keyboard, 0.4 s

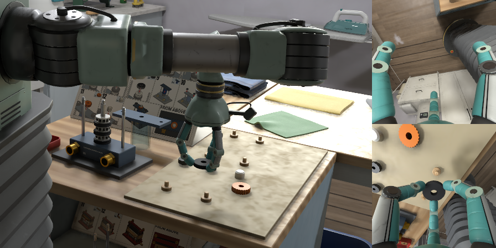R 69 469 1123, 0 100 1, -52 0 -85, 38, tips 0 -27 146, 24 14 147, -24 13 146. L -611 252 1230, 0 100 0, 99 0 -15, 142, tips 0 82 147, 71 -41 147, -71 -41 147. Base. Camera 1429, 2 33 95, 100 -7 0

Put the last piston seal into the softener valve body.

R> a49 r37 w39 x15
